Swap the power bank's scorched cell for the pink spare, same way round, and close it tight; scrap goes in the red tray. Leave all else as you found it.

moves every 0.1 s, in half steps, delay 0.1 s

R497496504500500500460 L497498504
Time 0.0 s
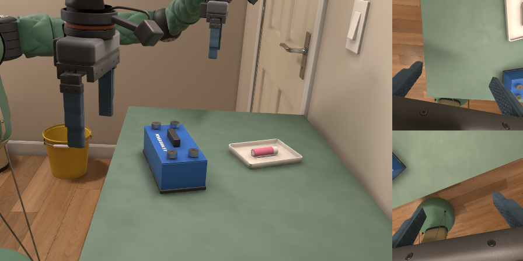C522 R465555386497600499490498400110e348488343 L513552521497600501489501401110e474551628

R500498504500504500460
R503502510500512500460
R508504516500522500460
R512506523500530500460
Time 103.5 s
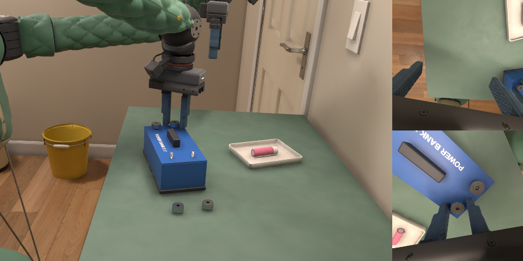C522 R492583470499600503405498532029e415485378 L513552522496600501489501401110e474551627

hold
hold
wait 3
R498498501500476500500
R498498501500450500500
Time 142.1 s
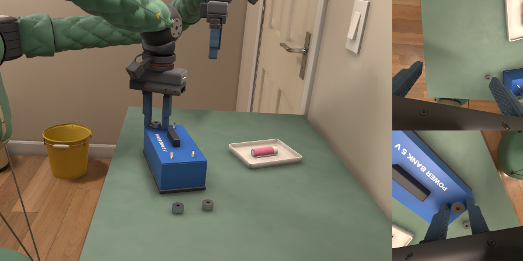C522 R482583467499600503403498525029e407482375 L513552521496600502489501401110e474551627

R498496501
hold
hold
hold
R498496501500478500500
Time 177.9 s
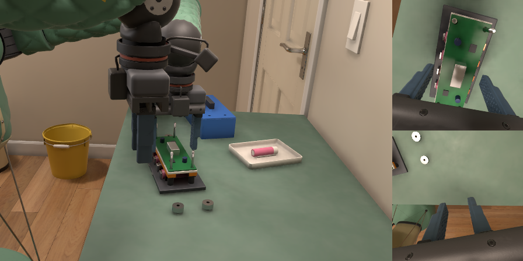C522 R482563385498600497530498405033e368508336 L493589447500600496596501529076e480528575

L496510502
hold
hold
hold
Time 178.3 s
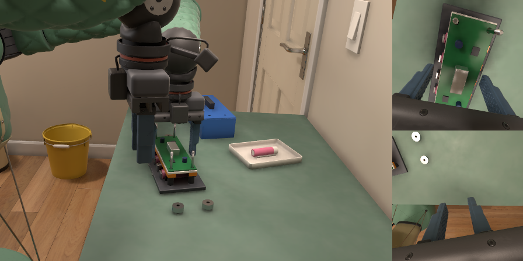C522 R482563385498600497530498405033e368508336 L493592447500600496596501529076e481529575

L498498501500500500497
hold
hold
L499496503499500498497
hold
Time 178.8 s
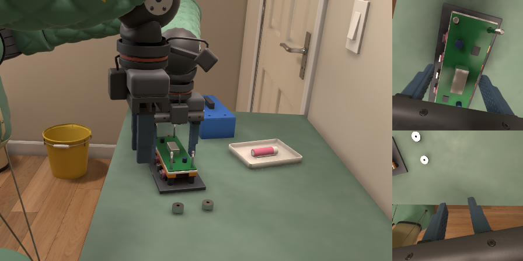C522 R482563385498600497530498405033e368508336 L493592447500600496596501529070e481529575

L499496503500500500497
hold
L496498502500500500497
hold
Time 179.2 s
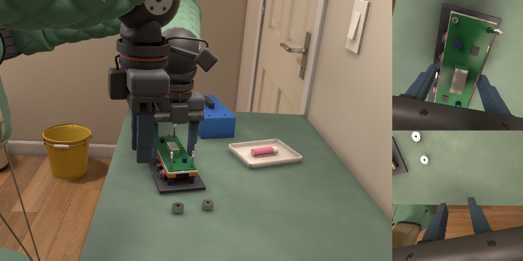C522 R482563385498600497530498405033e368508336 L493592447500600496596501529067e481529575

L499496503500500500497
L499496503
L498498501500500500497
hold
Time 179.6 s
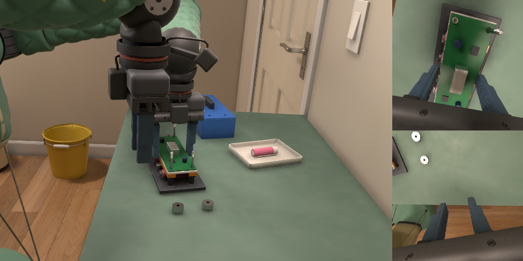C522 R482563385498600497530498405033e368508336 L493592447500600497596501529061e481529575

L496496502500500500497
hold
L496496502500500500497
hold
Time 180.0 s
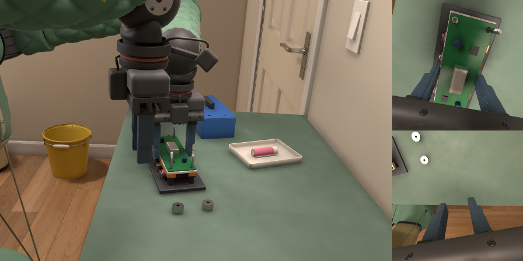C522 R483563385498600497530498405033e368508336 L493592447500600497596501529058e481529574

L496496502498500501497
hold
L496496502500500500500
hold
hold
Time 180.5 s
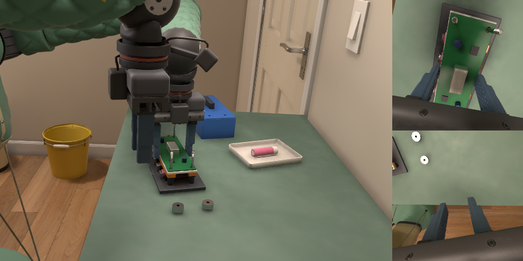C522 R482563385498600497530498405033e368508336 L493592447500600497596501529057e481529575

L496494502
L496492502
L496488502
L496486502
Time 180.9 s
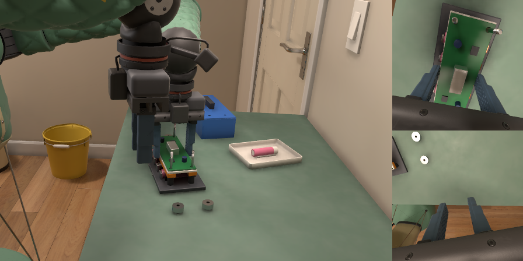C522 R482563385498600497530498405033e368508336 L493592447500600497596501529057e481529575

L496484502
L496486502
L496488502
L496490502
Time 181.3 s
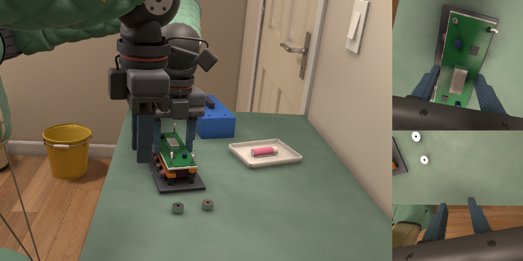C522 R482563385498600497530498405033e368508336 L493590447500600497596501529057e480528575

hold
hold
hold
L496498502
L496500502
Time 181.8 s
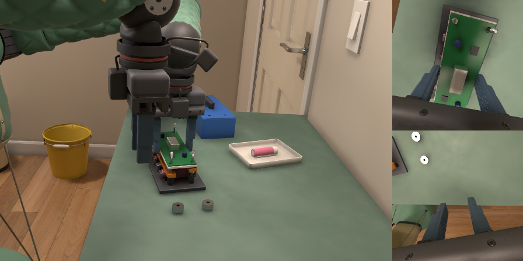C522 R482563385498600497530498405033e368508336 L493589447500600497596501529057e480528575

L496504502
L496508502
L496508502
L496504502
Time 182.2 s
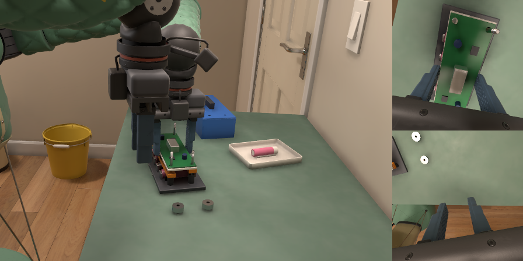C522 R482563385498600497530498405033e368508336 L493591447500600497596501529057e481529575

L498500501
hold
hold
L497494504500500500497
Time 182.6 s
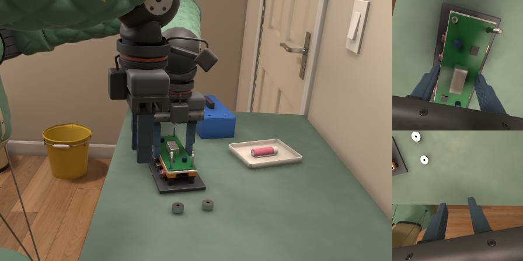C522 R482563385498600497530498405033e368508336 L493592447500600497596501529057e481529575

hold
L498490501
L498488501
L498488501
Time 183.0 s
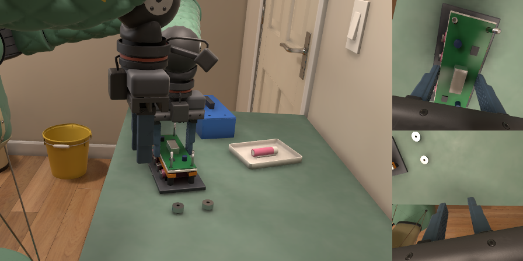C522 R482563385498600497530498405033e368508336 L493591447500600497596501529057e481529575

L499490503
hold
hold
hold
L496492502
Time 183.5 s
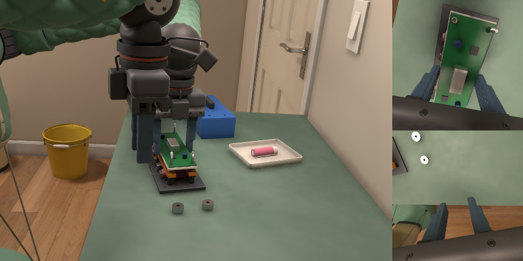C522 R482563385498600497530498405033e368508336 L493590447500600497596501529057e480529575

L496488502
L498484501
L499480503
L499478503
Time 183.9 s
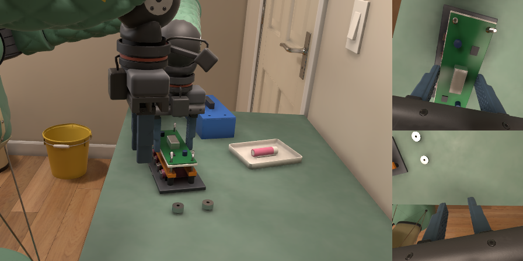C522 R482563385498600497530498405033e368508336 L493588447500600497596501529057e480528574

L499478503e497494490
L498480501
L499480503
L499484503
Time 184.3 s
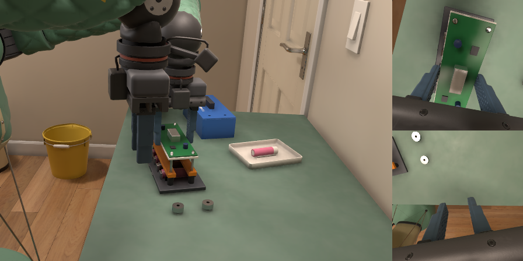C522 R482563385498600497530498405033e368509336 L493584447500600497596501529057e479525575

L499488503
hold
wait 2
L496492502
L498486501
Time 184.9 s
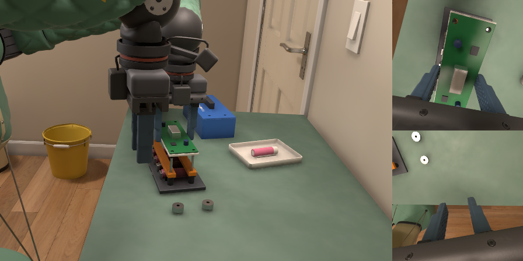C522 R482563385498600497530498405033e368509336 L493583447500600497596501529057e479524575

L499480503
L497478504
L499480503
L498482501
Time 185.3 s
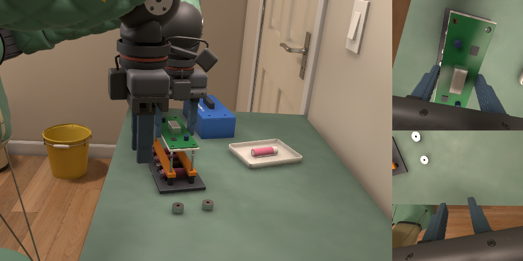C522 R482563385498600497530498405033e368509336 L493580447500600497596501529057e479523575

L498480501
L498474505
L500466518
L501466533
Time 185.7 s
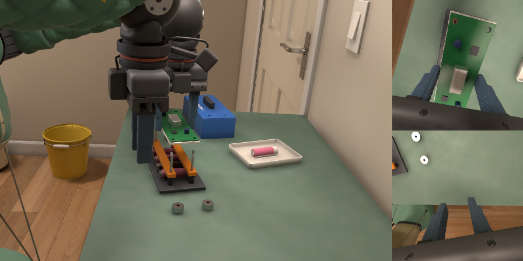C522 R482563385498600497530498405033e368509336 L493575447500600497596501529057e478520576

L500474545
L499486552
L498492555
L497494557
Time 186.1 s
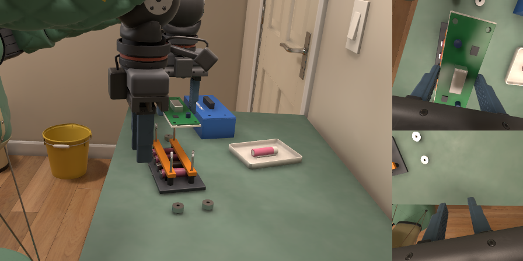C522 R482563385498600497530498405033e368509336 L493571455500600497596501529057e477519583

L498494555
L500496554e498504541
L499496556
L498496555
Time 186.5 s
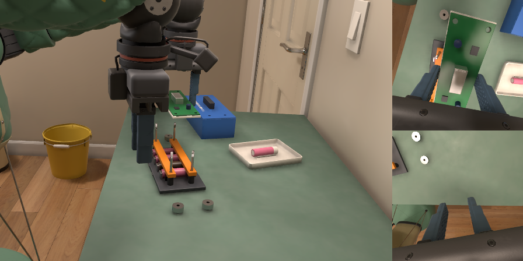C522 R482563385498600497530498405033e368508336 L494571468500600497596501529057e476519597

L497496555
L497494557
L496496558
L496496558
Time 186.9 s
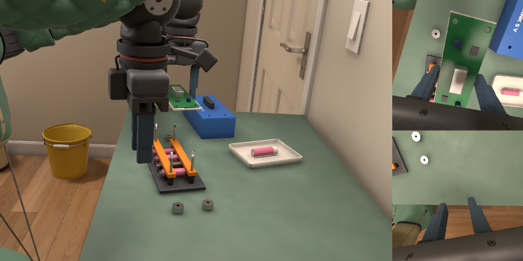C522 R482563385498600497530498405033e368508336 L493571479500600497596501529057e475520606

L496498558
L494498555e489508541
L494498555e489506541
L495496552e489510541
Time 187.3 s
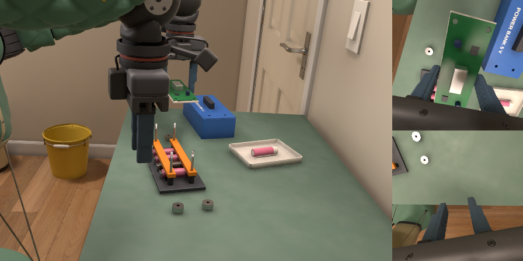C522 R482563385498600497530498405033e368509336 L492571491500600496596501529057e472521617

L497496553e489512541
L496498554e487514540
L497494555e486512543
L495496556e486512543
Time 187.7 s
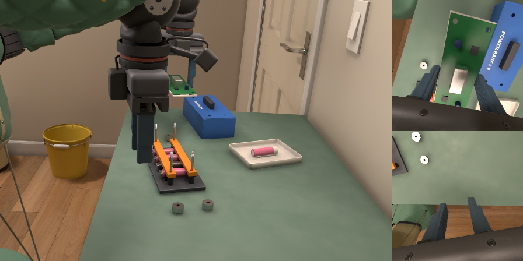C522 R482563385498600497530498405033e368509336 L492571502500600496596501529057e468522628

L497496555e486512543
L497498553e486514538
L497498544e488512530
L497496533
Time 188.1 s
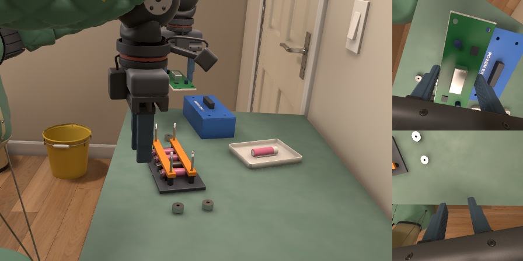C522 R482563385498600497530498405033e367509336 L491571514500600496596501529057e463523638

L496496518
hold
hold
hold
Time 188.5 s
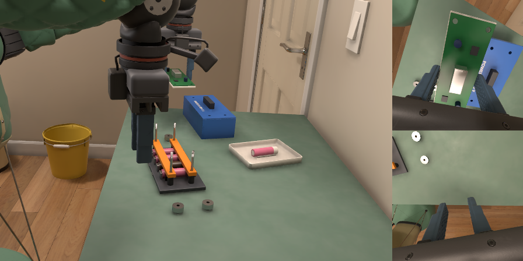C522 R482563385498600497530498405033e367509336 L491571518500600497596501529057e461524642

R500498513500492500495
R500498527500484500500
R501500542500476500500
R504500552500468500500
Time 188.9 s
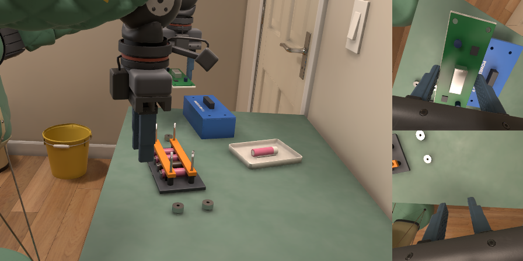C522 R483564389498600497538498407028e370507337 L491571518500600497596501529057e461524642

R503500555500464500500
R501500555500464500500
R503500555502464499500
R504500556502464499500e542494517
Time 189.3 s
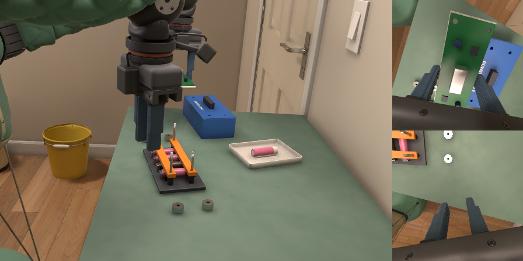C522 R484565398498600497558498418028e374505339 L491571518500600497596501529057e461524642

R503502555500464500500e542496517
R503502555500466500500e541494520
R502500557500466500500e542492521
R502502557500466500500
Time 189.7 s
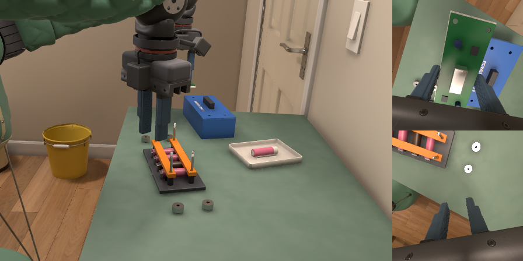C522 R486566410499600497577499437028e380504343 L491571518500600497596501529057e461524642

R502502557499464498500
R503502555502464499500
R502504553502464499500
R503506555500464500500
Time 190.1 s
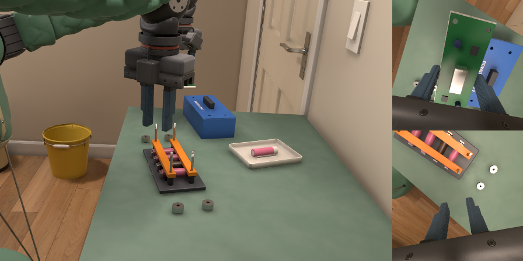C522 R487567423500600497593499462028e388501348 L491571518500600497596501529057e461524642

R503506555500466500500
R504508556500466500500e549502522
R503510555500464500500e549508522
R501516551500464500500
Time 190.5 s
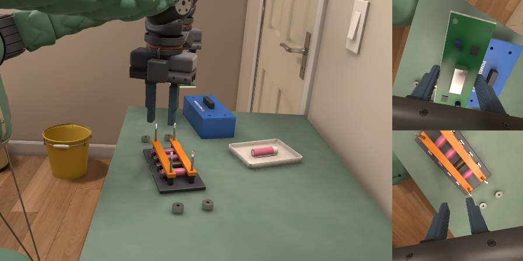C522 R489569433501600497599499485028e394500351 L491571518500600497596501529057e461524642

R501526547502464499500
R501532542502464499500
R500538531500466500500
R499542521500468500500
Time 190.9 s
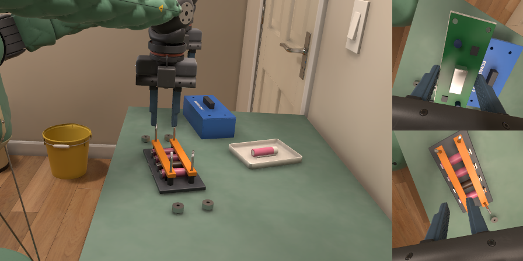C522 R490576444502600498599499515028e403502355 L491571518500600497596501529057e461524642

R498546510500478500500
R496548502499488498500e526530498
R497538499
R498526501502498499500
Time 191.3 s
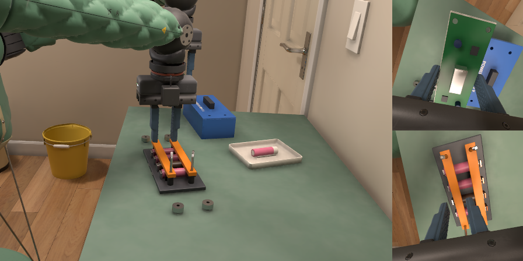C522 R490585446502600498596499529028e405505355 L491571518500600497596501529057e461524642

R498510501
hold
R498496501
hold
